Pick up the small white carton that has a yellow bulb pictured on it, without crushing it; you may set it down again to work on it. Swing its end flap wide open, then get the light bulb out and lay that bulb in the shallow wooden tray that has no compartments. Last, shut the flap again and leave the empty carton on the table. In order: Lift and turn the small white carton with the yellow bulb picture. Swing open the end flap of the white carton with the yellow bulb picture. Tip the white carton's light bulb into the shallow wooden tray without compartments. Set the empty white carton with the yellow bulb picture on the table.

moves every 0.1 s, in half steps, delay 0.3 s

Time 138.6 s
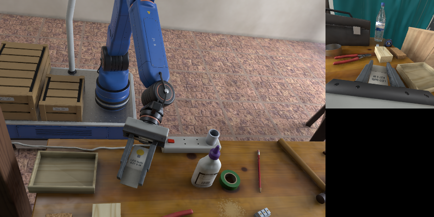C542 R502670359478531408403499523062

hold
R498494502
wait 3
R496498501510500497500
R496500499519502494500
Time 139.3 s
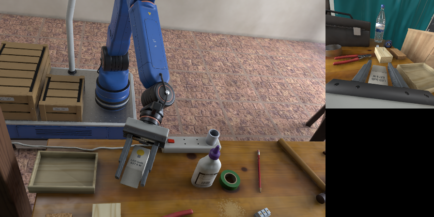C542 R502670359478531407403500523061

R496500499525502493500
R498502500529500492500
R498500500531500492500
R498500500531500492500
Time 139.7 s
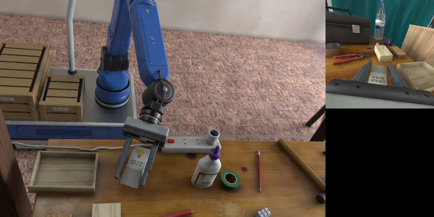C542 R502671359478541412403499524061

R498504502531500492500
R496504503536500491500
R497504504538500489500
R497504504540500489500
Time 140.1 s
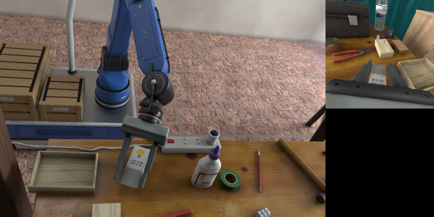C542 R502672359480561423403499524061

R499504504540500491500
R499504504540500491500
R499502506540500489500
R497502506540500489500
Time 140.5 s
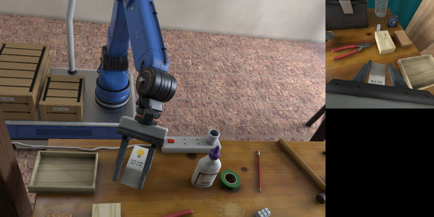C542 R502674360485580442403499524061

R499500506538500489500
R497500506538502491500
R495498505540502491500
R497500506540500491500
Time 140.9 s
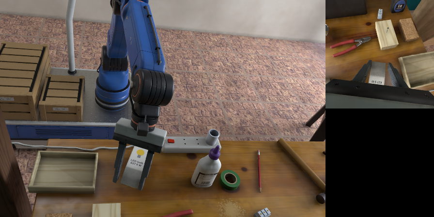C542 R502675361492594466403500523061

R497500506538500491500
R497498506531502492500
R497500504525502495500
R497498504514502498500
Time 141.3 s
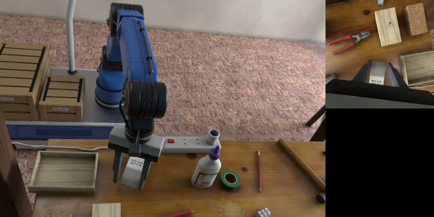C542 R502675362498600492403500523061

hold
hold
R498498502500500500500
R498498502
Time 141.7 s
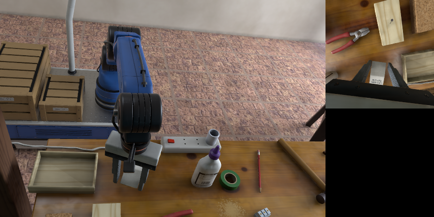C542 R502675362500600503403500524061

hold
hold
R502498502
R506502501500500500497
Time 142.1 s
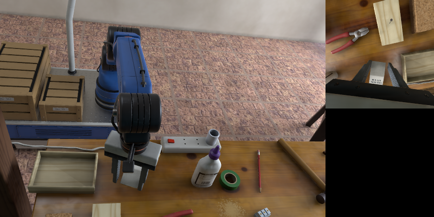C542 R502675362500600503403500524061

R506500503500500500508
hold
R498494502500500500497
hold
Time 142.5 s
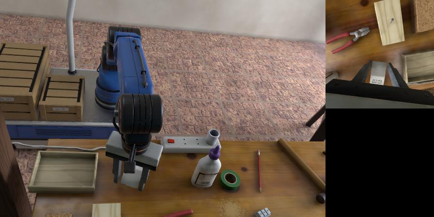C542 R503676362500600503403499524058

hold
R498494502500500498508
R498496502500500498497
R498496502
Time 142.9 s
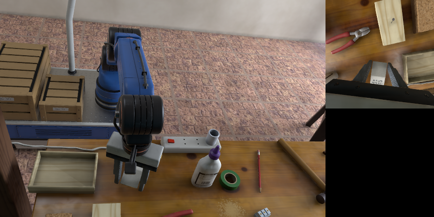C542 R503676362500600504403499524055

hold
hold
hold
R498496502500500500497
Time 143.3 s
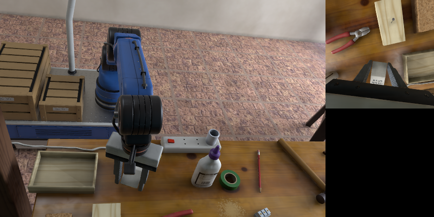C542 R503676362501600504403500524057

hold
R498496502500500500497
hold
hold
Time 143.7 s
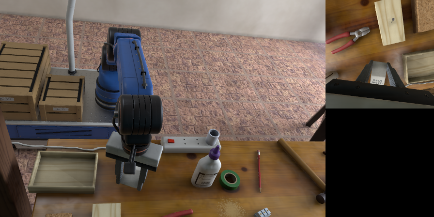C542 R503676362501600504403500524049

R500496502498500500496
R500496502498500500508
hold
hold
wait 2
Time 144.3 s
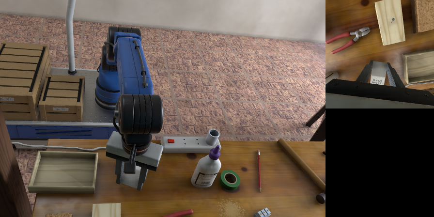C542 R503676362501600503403500524049

R498494500494500501500
R496492497485500504500
R497486496475500507500
R497484496467500508500
R497480496460500509500
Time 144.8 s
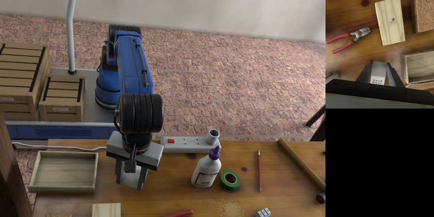C542 R503675362500600499403500524049

R496480497458500511500
R496480497460500511500
R496478499460498511500
R496478499460500509500
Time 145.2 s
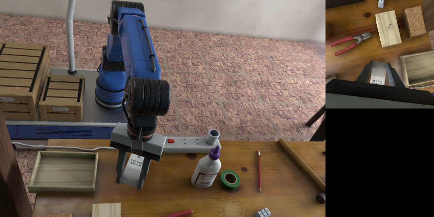C542 R503673361494597476403500524050

R498478502460500509500
R500480500462500509500
R500480502462498509500
R498480502460500509500
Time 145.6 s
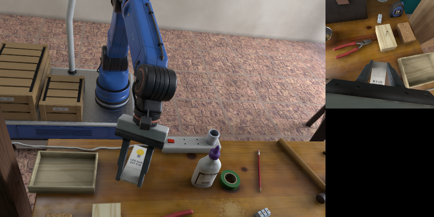C542 R502670360487586451403500525050

R499478504460500509500
R501480506462500509500
R499482508462498509500
R501484506464498509500
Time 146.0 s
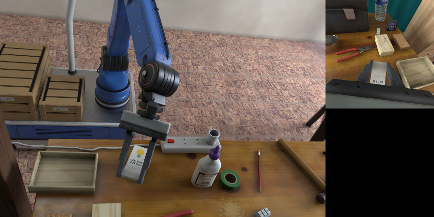C542 R502667360482569430403500525049

R501484506467500508500
R501486506469500508500
R499486508469500508500
R499486508466500510500
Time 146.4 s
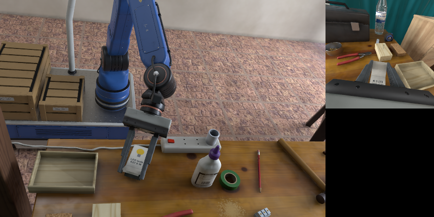C542 R503664361479548415403500524050

R499484508462500509500
R501484508465500507500
R501484508471500506500
R501488506479500505514
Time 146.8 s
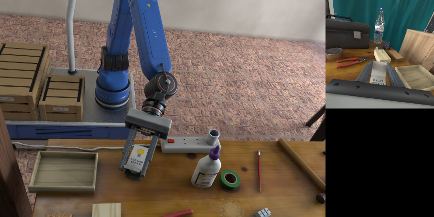C542 R503662362476526406403499524049

R499492504490500503512
hold
hold
hold
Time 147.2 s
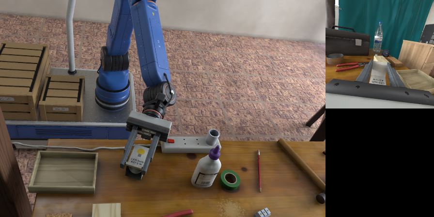C542 R503661363476511404403500524049

hold
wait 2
R499506508508500497500
R500516518517500496500
R502522529527502494500
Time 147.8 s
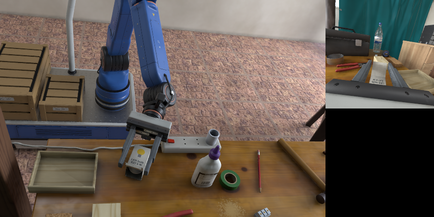C542 R503661363476511404403500524061

R505528535534502490500
R507530539538500489500
R507532539538500489500
R507530539538500491500
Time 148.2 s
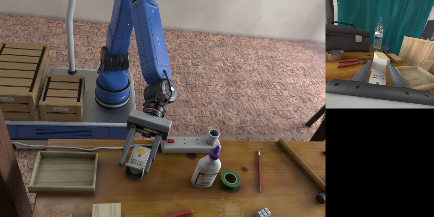C542 R504665367476524406403499525061

R507530537536500491500
R506526533531500492500
R505518525523500493500
R502508514515500496500
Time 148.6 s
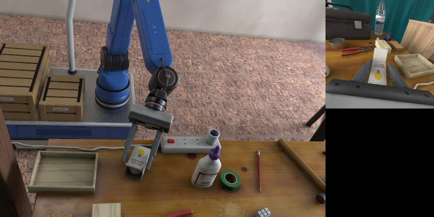C542 R505672375478549416403499525061

R499502508
hold
hold
R498496502500500500497
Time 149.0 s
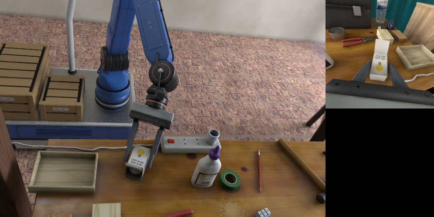C542 R507676379480561424403500525061

R498496502500500500496
R498496502500500500508
hold
R498494500498500500497
hold
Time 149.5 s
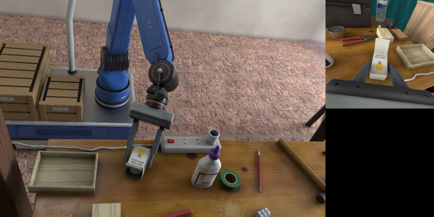C542 R506676379480562424403499525057

R498496502
hold
hold
R498496502500500498497
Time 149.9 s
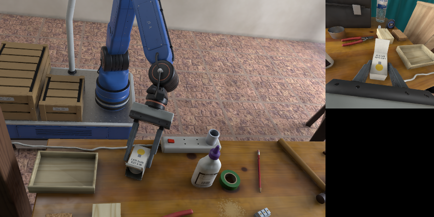C542 R506676379480561423403500525059

hold
R498494502500500500497
hold
hold
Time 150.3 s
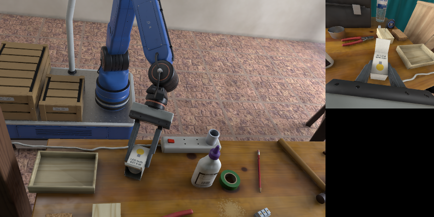C542 R506676379481561424403500525051

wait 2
R500478500500504500500
R500458500500508500500
R494434499500514500500
R484426498500522498500
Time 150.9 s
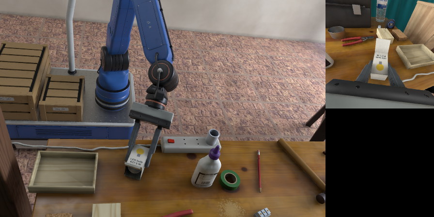C542 R506676379480561424403500525050

R465442493503528496500
R445468489505534495500
R431486485507536495500
R431492487507538495500
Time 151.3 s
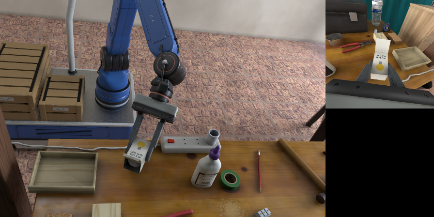C542 R505664379472562427407501536050

R429494489507538495500
R429496489505538495500
R429496487505538495500
R429496487507538495500
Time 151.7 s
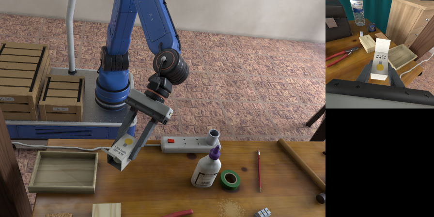C542 R492662376457567439419502558050

R429496487507536495500
R431496489505536495500
R431496491505536495500
R435496489507536495500
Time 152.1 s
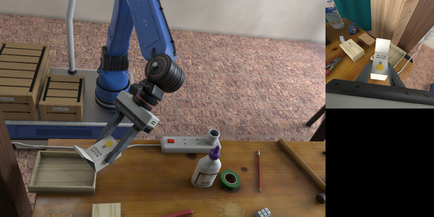C542 R478662373447572455437502578050

R445494491506530497500
R460496495504522499500
R476496499500512500500
R490496501500506500500
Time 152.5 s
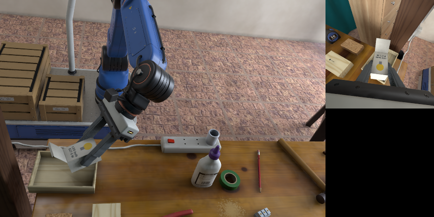C542 R465662370441576472458500591050

hold
hold
R492506497503498492500
R486518496507500481500
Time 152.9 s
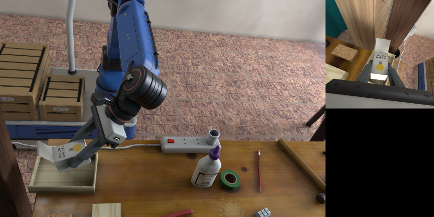C542 R461662370439576478466499594050

R476530495510500473500
R476532495510500471500
R480522495510500471500
R488508496507500475500
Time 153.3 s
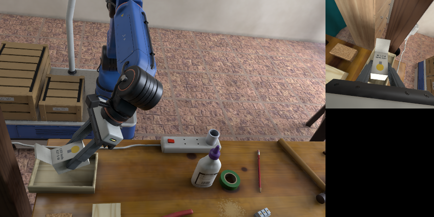C542 R459665369446582481466499594050

R490498499507500479500
R492496499507500479500
R488494498509500479500
R490494499507500479500
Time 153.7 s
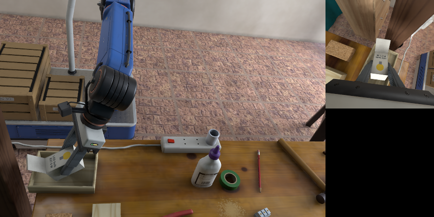C542 R456669368462591486465500594050

R490494499507500479500
R492492499507500481500
R496488499507500481500
R501484504506500483500
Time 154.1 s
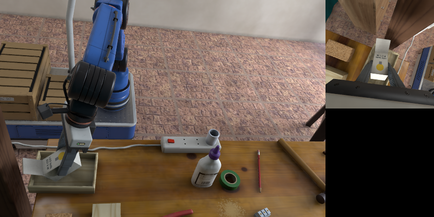C542 R455669367476597491465500594050

R509484507506500487500
R515486508505500491500
R523490511
R529496512
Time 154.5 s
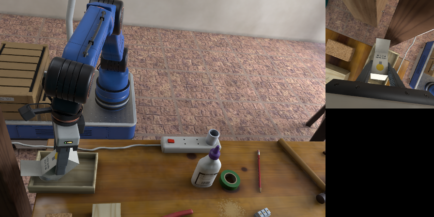C542 R455667367488599496465500594050

R530498514
R530500514500500498500
R530502514
R531502512
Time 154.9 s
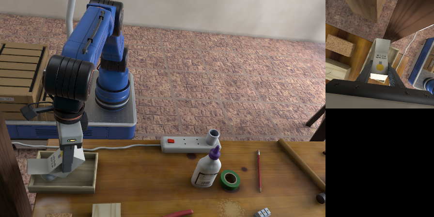C542 R460666369491600497465499594050

R529490512
R529476512497500504500
R529466512494500513500
R527460512491500521500
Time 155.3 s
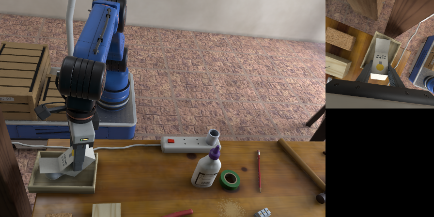C542 R466667372491600498465499594050

R521462509491500523500
R515468508491500521500
R507482505
hold
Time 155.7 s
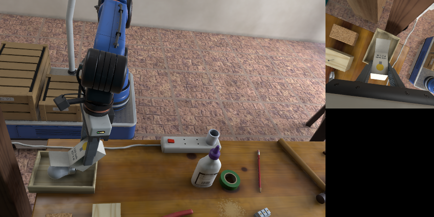C542 R472661374481598493465500594050

R496494501500500502500
hold
R500496502500500500500
hold
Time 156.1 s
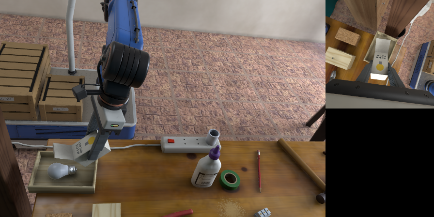C542 R474658374474596491465500594050

R508498501496492503500
R518498502491482507500
R530498504489474511500
R532500504486470514500
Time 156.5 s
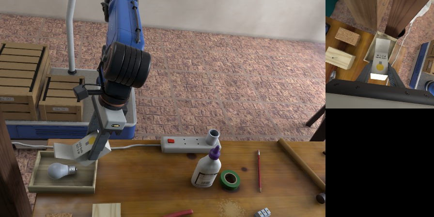C542 R474658374473596490465500594050

R538502503484466516500
R538500503482466516500
R540500503482466514500
R540500503484466514500
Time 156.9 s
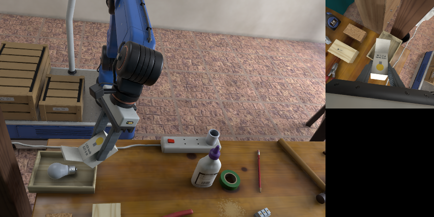C542 R480659375468592477448503585050

R540500503484464514500
R540500503484464516500
R542498506482466514500
R544500504484466514500
